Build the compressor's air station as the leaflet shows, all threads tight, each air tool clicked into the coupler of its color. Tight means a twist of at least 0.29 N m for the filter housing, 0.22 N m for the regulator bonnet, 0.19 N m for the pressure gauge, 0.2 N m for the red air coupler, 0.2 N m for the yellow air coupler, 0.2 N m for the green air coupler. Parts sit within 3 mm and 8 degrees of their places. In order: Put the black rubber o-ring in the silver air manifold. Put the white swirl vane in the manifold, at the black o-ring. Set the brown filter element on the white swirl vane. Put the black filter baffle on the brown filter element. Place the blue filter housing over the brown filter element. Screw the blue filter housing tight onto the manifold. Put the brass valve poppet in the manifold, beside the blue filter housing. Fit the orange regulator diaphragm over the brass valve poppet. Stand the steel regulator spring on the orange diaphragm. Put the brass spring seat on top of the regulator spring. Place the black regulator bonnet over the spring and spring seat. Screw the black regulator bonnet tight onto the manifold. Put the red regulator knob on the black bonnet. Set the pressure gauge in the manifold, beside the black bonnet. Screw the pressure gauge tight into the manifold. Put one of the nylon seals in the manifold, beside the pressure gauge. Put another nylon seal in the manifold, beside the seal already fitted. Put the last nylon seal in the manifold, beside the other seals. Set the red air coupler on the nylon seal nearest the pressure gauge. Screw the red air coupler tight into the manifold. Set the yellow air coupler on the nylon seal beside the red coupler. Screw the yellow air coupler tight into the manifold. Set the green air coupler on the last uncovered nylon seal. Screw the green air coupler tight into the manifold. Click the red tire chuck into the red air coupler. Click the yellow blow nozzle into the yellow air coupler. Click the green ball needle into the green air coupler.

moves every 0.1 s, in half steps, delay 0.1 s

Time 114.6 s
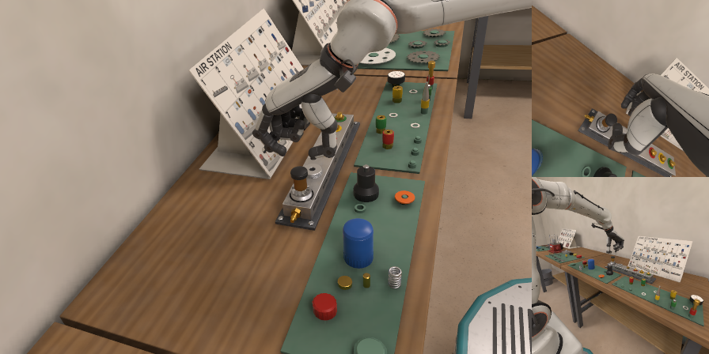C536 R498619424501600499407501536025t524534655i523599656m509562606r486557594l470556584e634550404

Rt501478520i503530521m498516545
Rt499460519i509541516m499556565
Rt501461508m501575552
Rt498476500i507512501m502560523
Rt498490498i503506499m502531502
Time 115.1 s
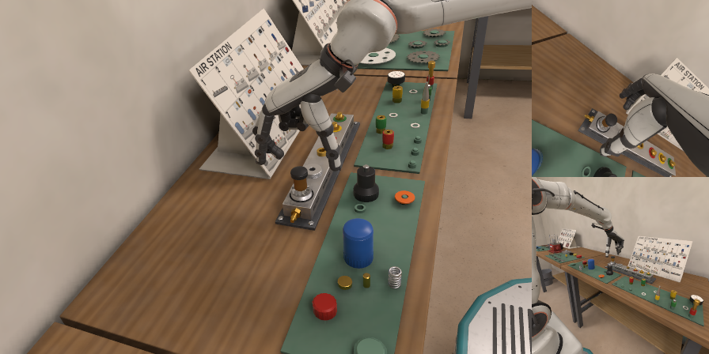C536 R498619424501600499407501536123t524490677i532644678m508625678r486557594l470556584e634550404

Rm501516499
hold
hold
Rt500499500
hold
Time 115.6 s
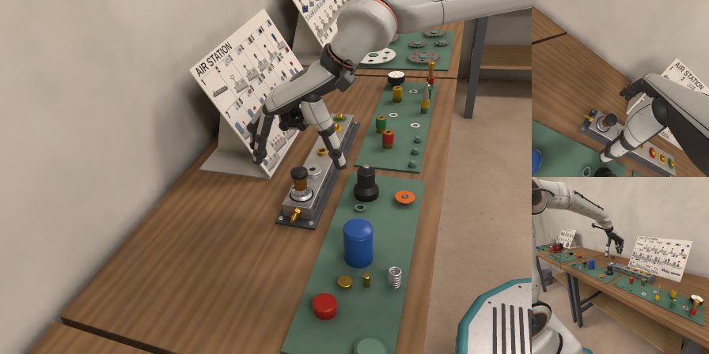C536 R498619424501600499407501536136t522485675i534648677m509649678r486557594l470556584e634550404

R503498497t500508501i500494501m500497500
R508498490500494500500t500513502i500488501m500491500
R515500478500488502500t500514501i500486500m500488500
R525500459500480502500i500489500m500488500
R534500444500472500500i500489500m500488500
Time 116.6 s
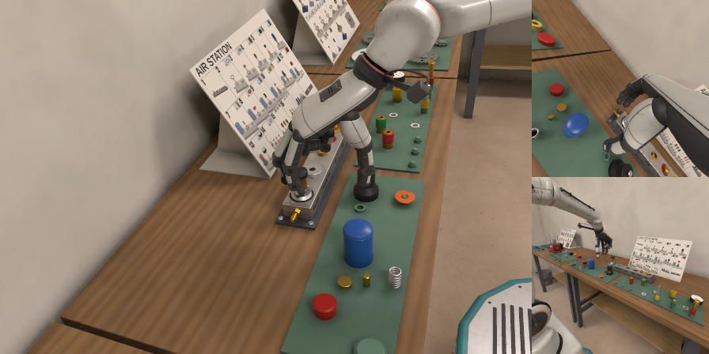C536 R511620402501600501400501497090t522505677i534615678m509619678r486557594l470556584e647548402

R541500432498464499500t500511500i500497500m500495500
R535500442498470499500t500499500i500499500m500499500
R526502457496478499500t500506500i500495500m500494500r500500499l500500499
R518514473496486499500t500502500i500499500m500498500r500499500l500500501
R510520489498494499500t500505500
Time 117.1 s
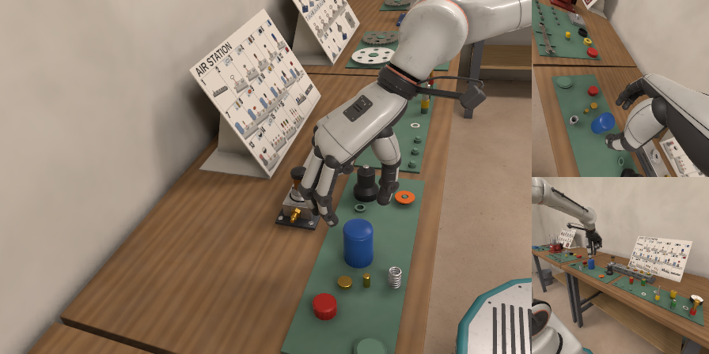C536 R520620386500600501405500470073t522517677i534610678m509611678r486557593l470556584e654548402

R505514497t500504500i500499500m500499500l501500500
Rt500512499i500494499m500495499r500501497l501500497
Rt500502500i500501500m500501500r500501500l501500500
Ri500503500m500502500l500500501
R500498502r500500502
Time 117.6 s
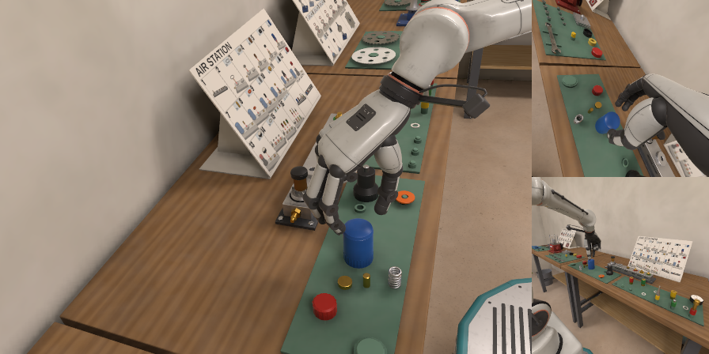C536 R521623385501600500405501468063t522525676i534609678m509609678r486557593l470556584e654548402

Ri500501500
R500498502
R500498502
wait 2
R502512501500498500500
R502528501
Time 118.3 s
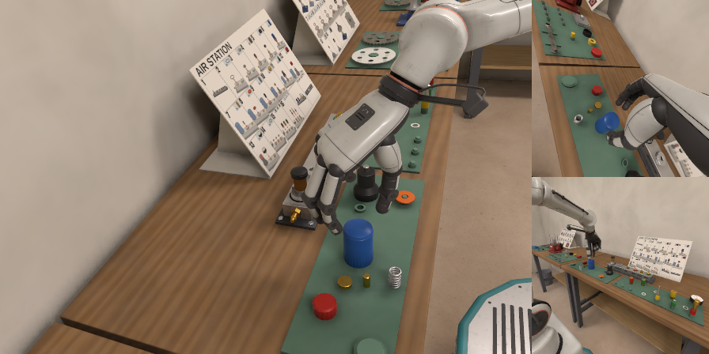C536 R521623385501600500405501468068t522522677i534611678m509611678r486557594l470556585e654548402

R502540500
R501542498
R502534500
R502524501
R502510501
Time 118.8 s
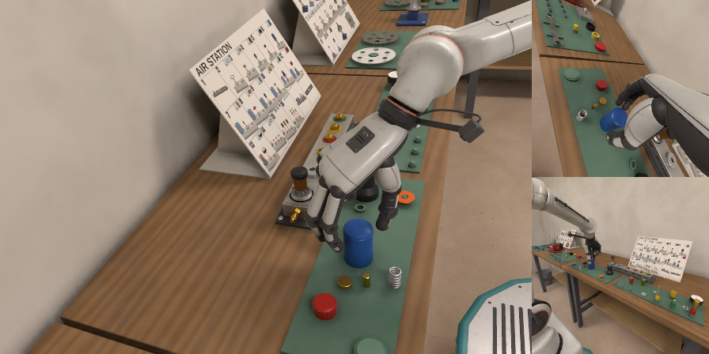C536 R521633385501600500405501468068t522522677i534611678m509611678r486557594l470556585e652548402

hold
hold
Rt500503500i500497500m500498500
Rt500506500i500495500m500495500
hold
Rt500505500i500495500m500495500
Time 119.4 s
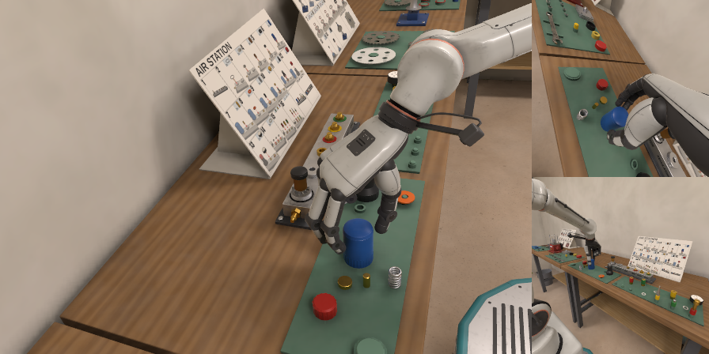C536 R521634385501600500405501468061t522526677i534608678m509607678r486557594l470556585e652548402

Rt500504500i500495500m500496500
Rt500504500i500495500m500496500
Rt499504500i500495500m500496500
Rt499504500i500495500m500496500
Rt500505500i500495500m500496500
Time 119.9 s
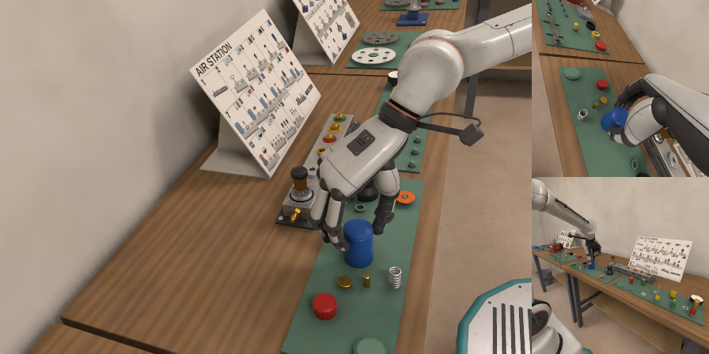C536 R521634385501600500405501468048t521532677i534600678m509601678r486557594l470556585e652548402

Rt500500499i500501500m500499500
Rt501510498i499496499m500496499r500500498l500500498
Rt502521495i499491498m500492497r500500496l501500496
Rt502528493i498486497m499488496r500500496
Rm499488496r500500496l501501496
Ri498485497m499487496r500500496l501501496
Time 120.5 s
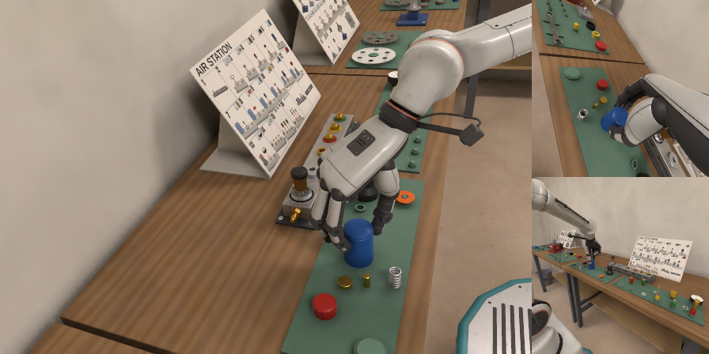C536 R521634385501600500405501468043t521535676i534599678m509599678r486557590l470556581e652548402

Rm500487496r500501496
Rr500501496l500501497
Rt503527493r500501496l500501497
hold
Rr499501496l500501497
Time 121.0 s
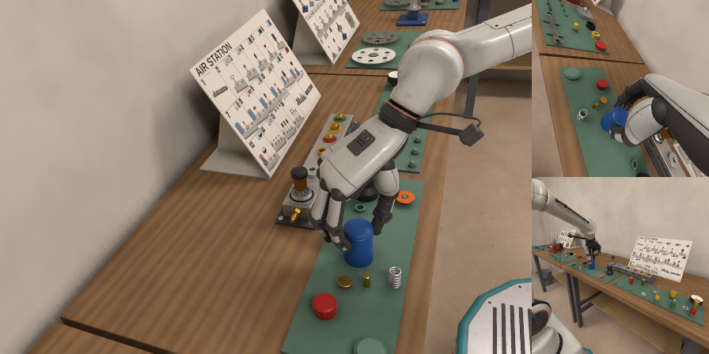C536 R521634385501600500405501468042t521535676i533598678m509599677r486558584l470558576e652548402

hold
R500488502
R502478501t502527493r500502499l500501499
R502470501
R500470500
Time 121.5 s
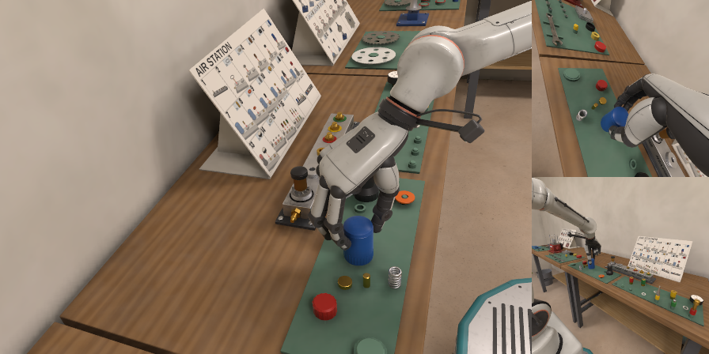C536 R521632385501600500405501468042t521535676i533598678m509599677r486559580l469559573e653548402

R500478500r500502499
hold
hold
hold
R500484502
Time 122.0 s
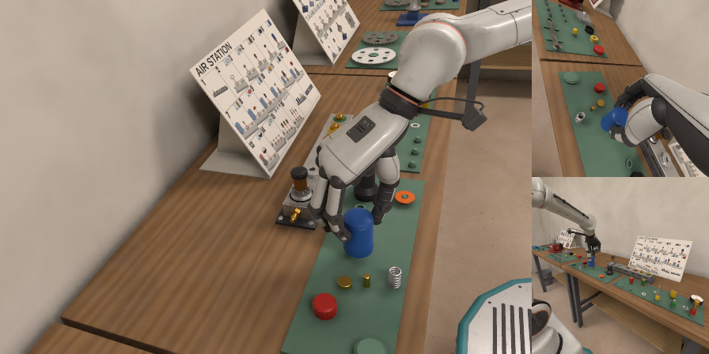C536 R521628385501600500405501468042t521535676i533598678m509599677r486561579l469560572e653548402

R499466504500498500500
R495446512500494500500
R490440519500488500500
R483450531500480500500
R477466543500472500500
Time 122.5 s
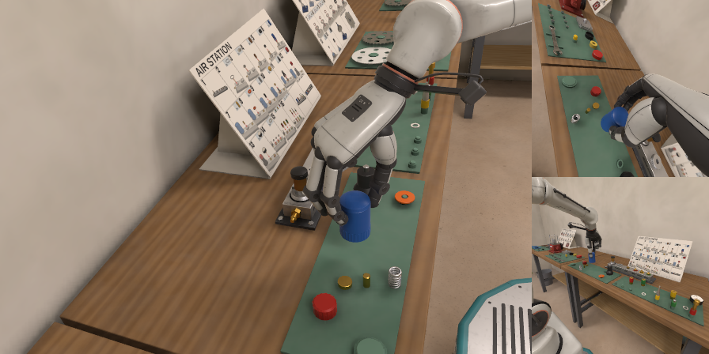C536 R520618387500600501407501463042t521535676i534598678m509599677r486561579l469560572e652548402

R471476550500468498500
R470478553498466499500
R470480555498464499500
R470480555500466500500
R468480555500466500500
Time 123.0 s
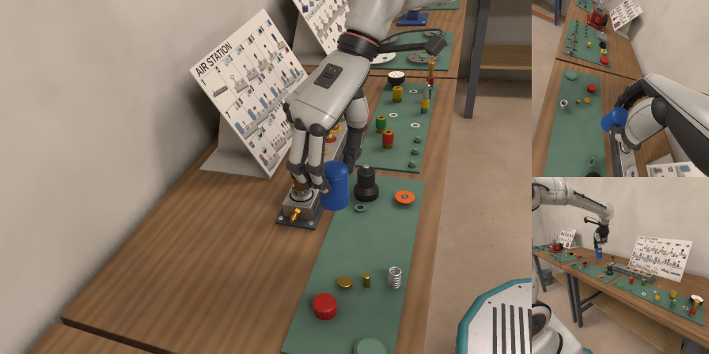C536 R512611399501600500422501437042t521535676i534598678m509599677r486561579l469560572e636550405

R470480555500466498500
R472480554500466498500
R472480554500466498500
R473480550500468498500
R475484543501472498500
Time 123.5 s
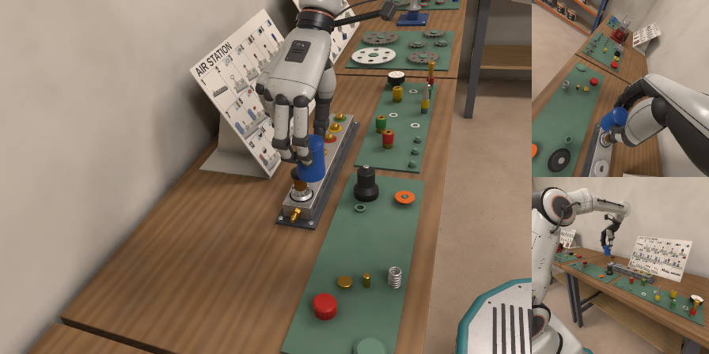C536 R504605414500600500447500415042t521535676i534598678m509599677r486561579l469560572e614558415

R482496535502478500500
R488508528500482500500
R496520515500490498500
R498526507
R500518500
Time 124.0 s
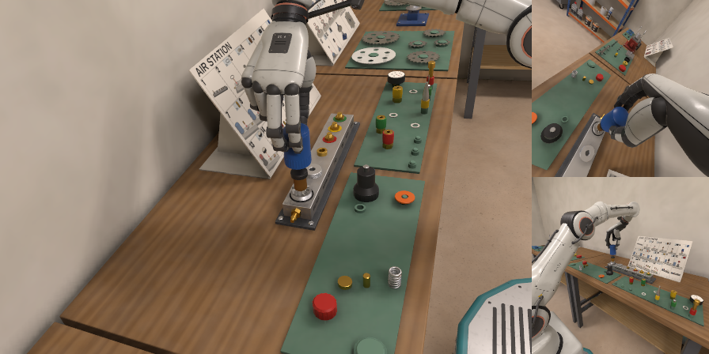C536 R499606423500600500465500406042t521535676i534598678m509599677r486561579l469560572e599569422

hold
hold
hold
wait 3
R504498499
hold
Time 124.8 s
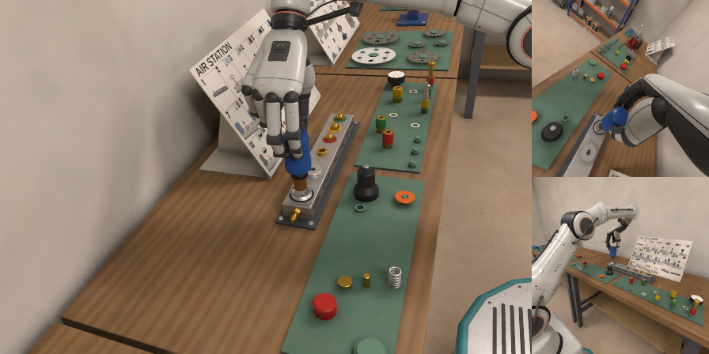C536 R499608423501600501465501406042t521535676i534598678m509599677r486561579l469560572e599569422

hold
hold
R502508501t504526493i498486496
R504520501
R504530499
R502534500
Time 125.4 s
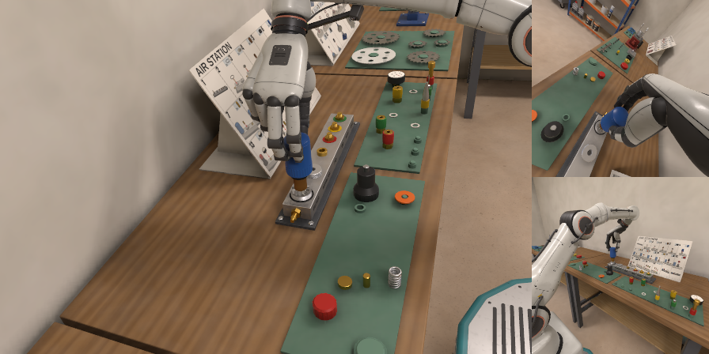C536 R499611423501600501465501406042t522534676i533598678m509598677r486561579l469560572e600568421

R502538500
R502538501
R502526501
R502518501
R502512500
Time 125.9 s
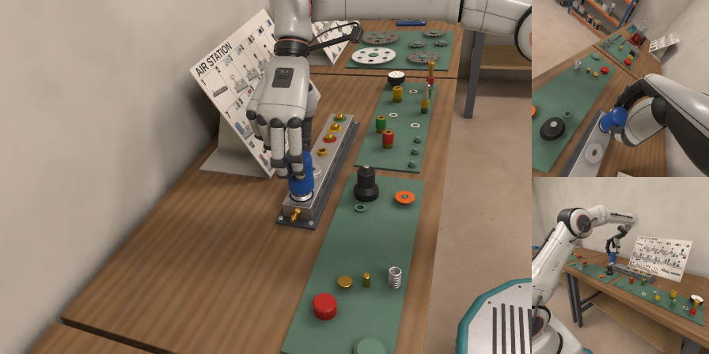C536 R499621423501600501465501406042t522534676i533598678m509598677r486561579l469560572e602567421

R504510499t502527493
R504506499
hold
hold
R504500499500532500500t503523495i499488497m500490497
